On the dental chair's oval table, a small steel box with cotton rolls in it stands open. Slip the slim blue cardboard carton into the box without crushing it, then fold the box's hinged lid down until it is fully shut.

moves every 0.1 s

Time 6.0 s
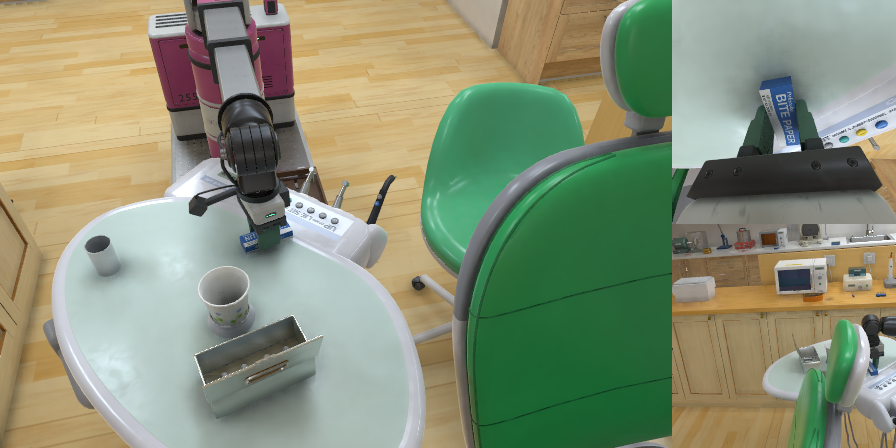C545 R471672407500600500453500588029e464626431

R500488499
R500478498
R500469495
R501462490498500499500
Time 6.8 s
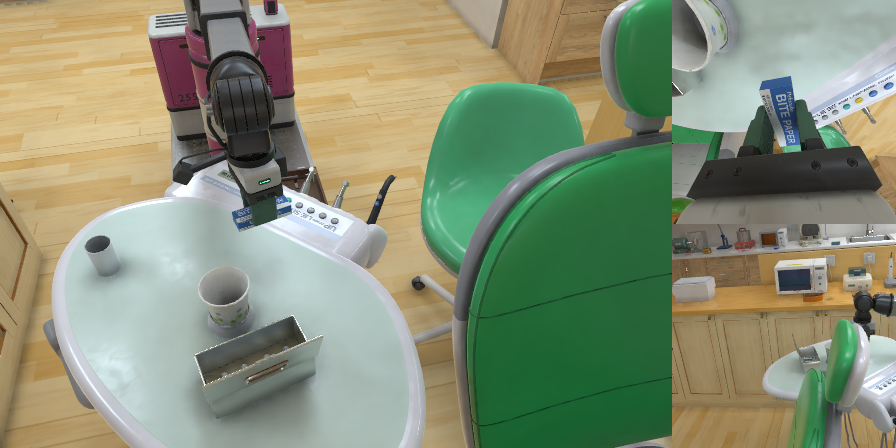C545 R473646395502600495454506588029e465602420

R507481449497500499500
R507490447497501499500
R508497446497501498500
R508502445497500498500
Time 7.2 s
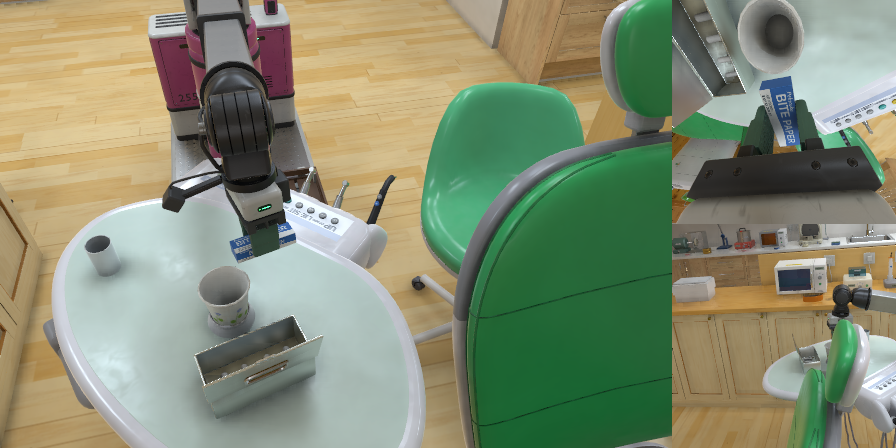C545 R476641372505599491454510588029e468598400

R508504447497500498500
R508504453497500499500
R506504462498500499500
R504503473498500499500
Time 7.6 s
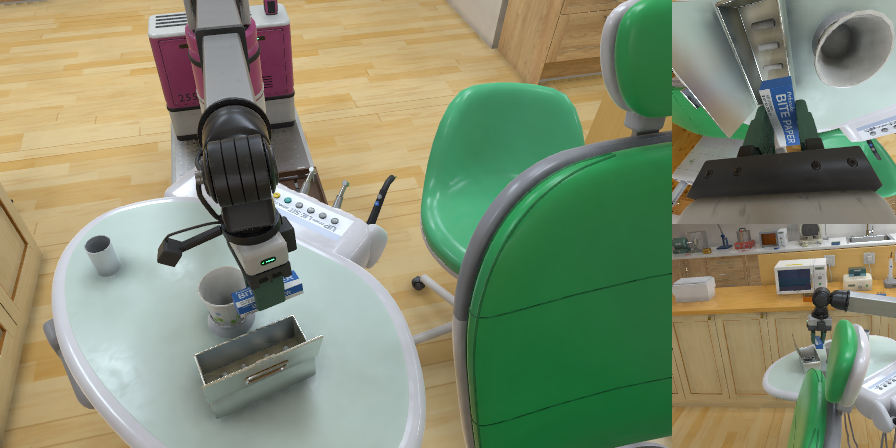C545 R479643353506599488454514588029e470599381

R502501484
R501500493
hold
hold
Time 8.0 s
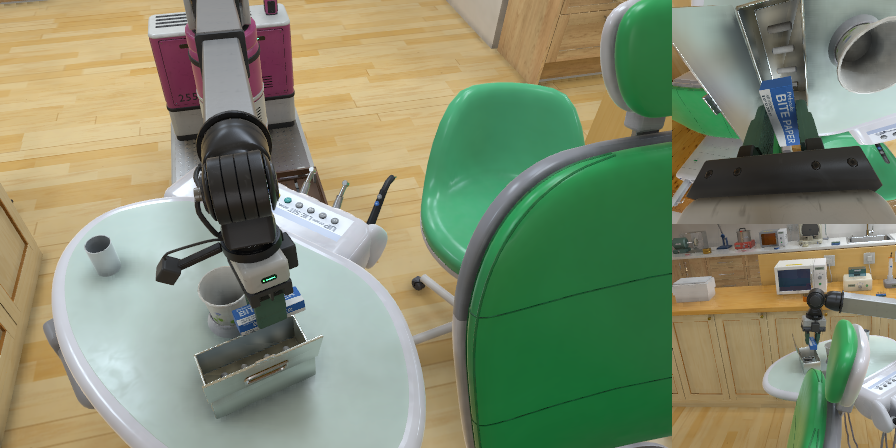C545 R480644347507599486455515588029e471600377

hold
R498502498
R495507496
R491514493
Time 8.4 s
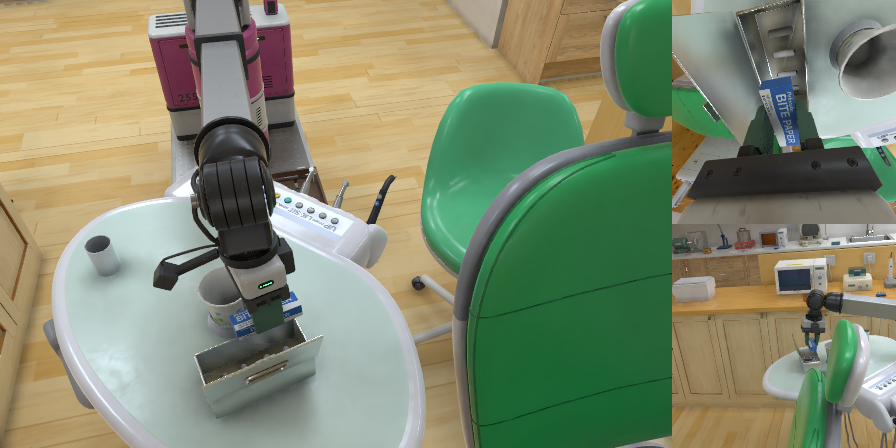C545 R479646346507599486455515588029e470602377

R488520491
R488525490
R490528490500501499500
R495527492
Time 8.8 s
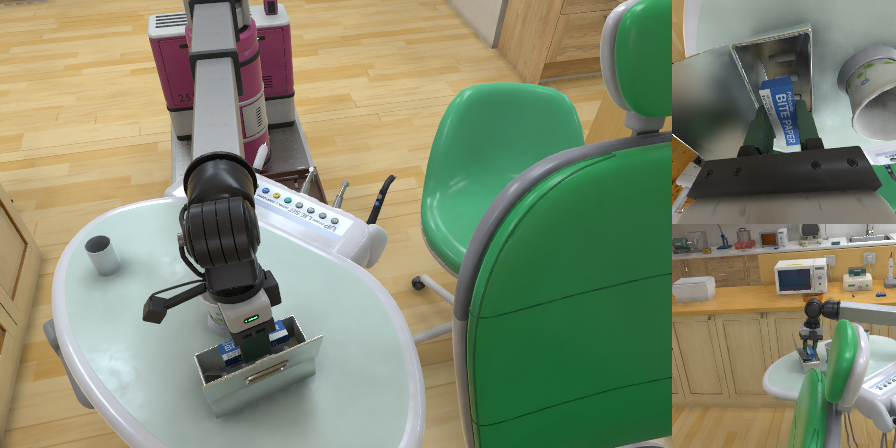C545 R474658342508599486455516588029e465611373

R499524495
R501520497
R501516498
R501511498
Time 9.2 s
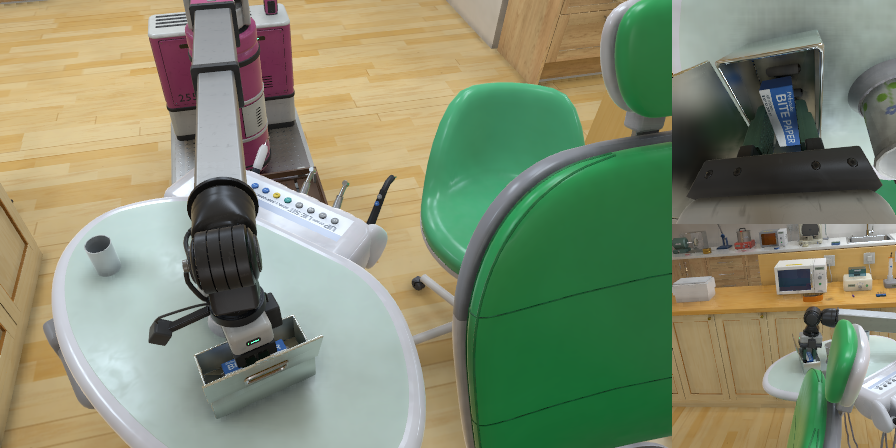C545 R474666340508599486455516588029e465620371

R501508499
R500504499
R500501500500500500505
hold
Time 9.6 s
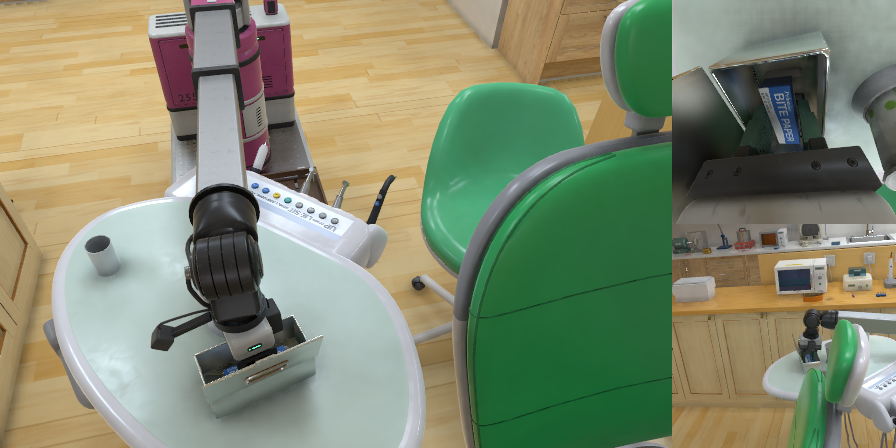C545 R475668340508599486455516588034e465622371

hold
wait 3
R499494501
R499487502
R499477503
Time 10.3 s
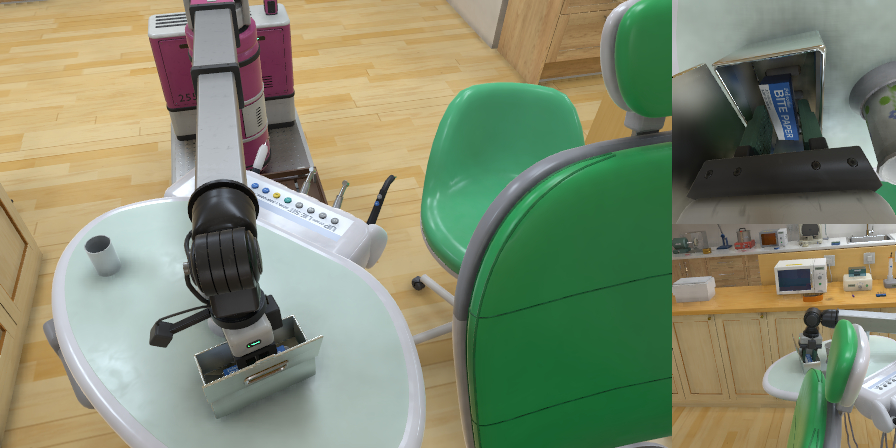C545 R474666340508599486455516588034e465620371

R501468504
R506460506
R513456507500499501500
R520454504
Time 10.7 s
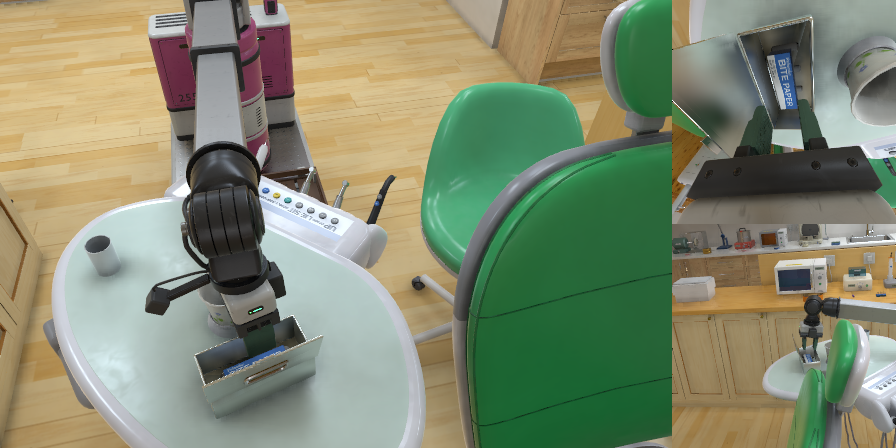C545 R477650343507599486455516588034e468606373

R525458497
R530470488
R532485481
R527501481
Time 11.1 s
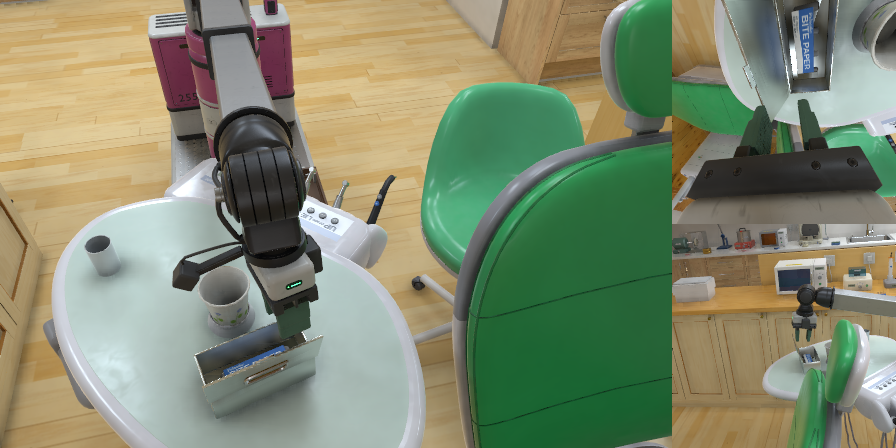C545 R490637339507599486455515588034e480594369

R517512485
R508517493
R502515500
R497509508
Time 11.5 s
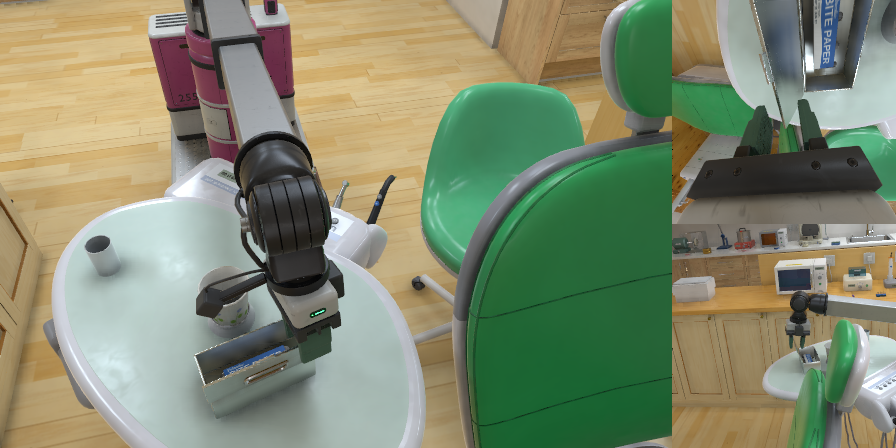C545 R494643335507599486455515588034e484599365

R493504515499500500500
R489505520498500499500
R488508523497500499500
R489512521497500498500
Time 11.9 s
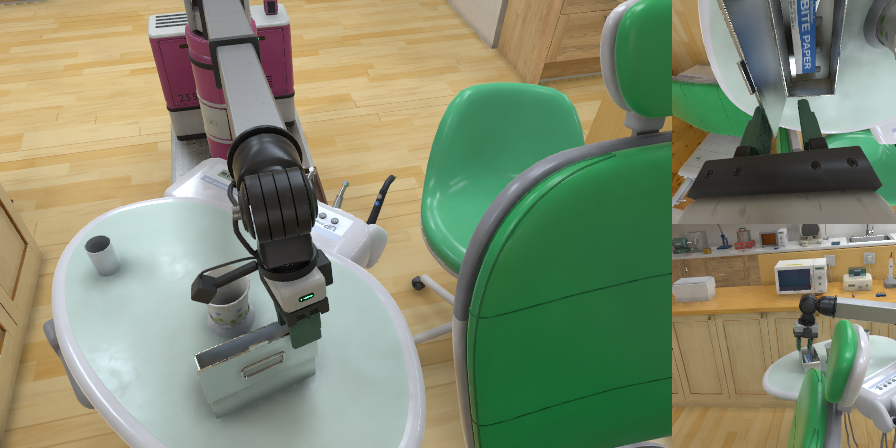C545 R490646343508598484455518587034e480603374

R490514518496500498500
R491517515496500498500
R493518513496500498500
R494516510495500497500
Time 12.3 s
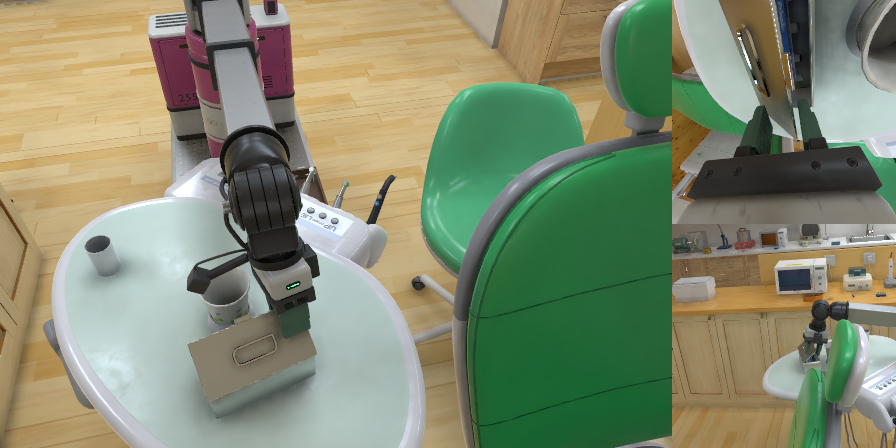C545 R487652349511597479455524586034e475610384

R496512508495500497500
R496508507496500498500
R497504506496500498500
R497504505
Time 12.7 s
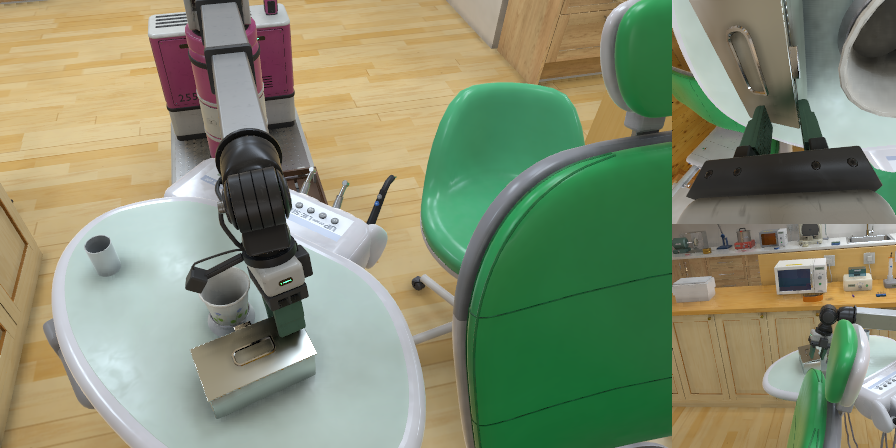C545 R485658353515595471456532584034e471615391

R498504504
R499503502
hold
hold
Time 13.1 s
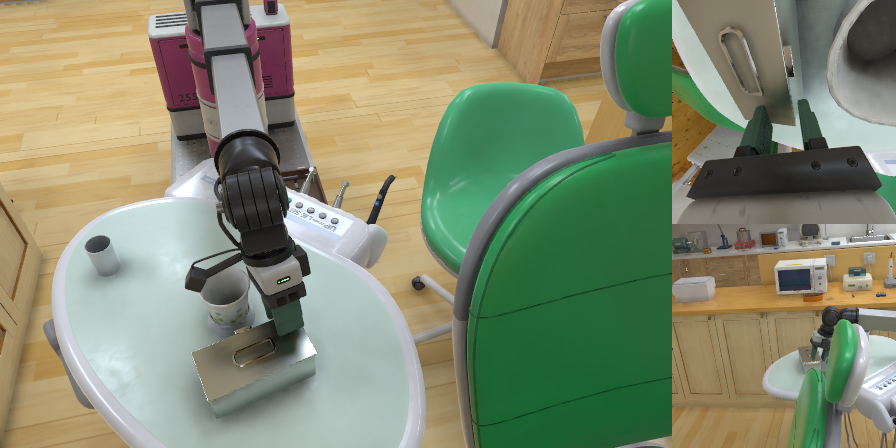C545 R484659354515594471456533584034e471617392

hold
R499495501
R498489503
R498479504502500501500
R498469504504500502540
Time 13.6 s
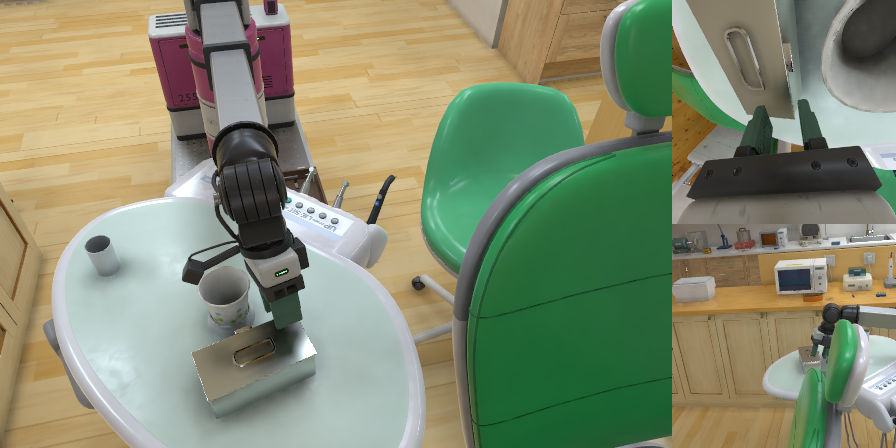C545 R484655355514595472456532584034e470612393

R499459503506500503540
R499455502508500504540
R499457501508500504538
R499465501506500503500
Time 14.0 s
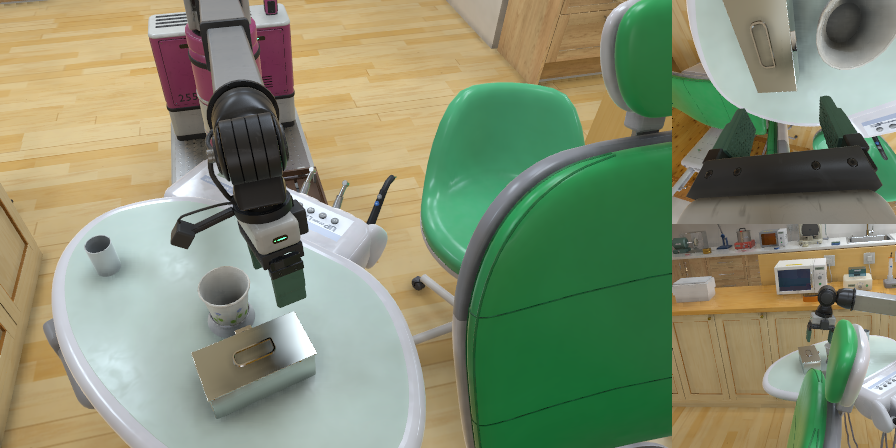C545 R483637356509598482455520587080e472595388

R500475501504500502500
R500485500503500502500
hold
R499497500
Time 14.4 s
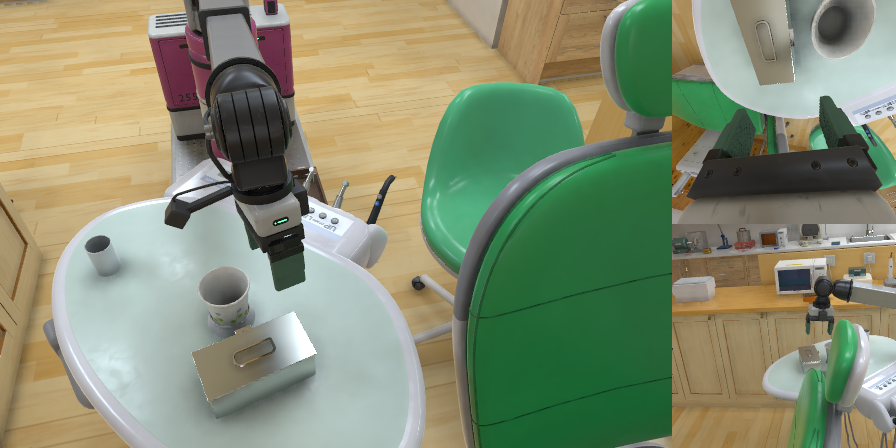C545 R483630356506599486454515588080e474588386

hold
R500499500
hold
hold
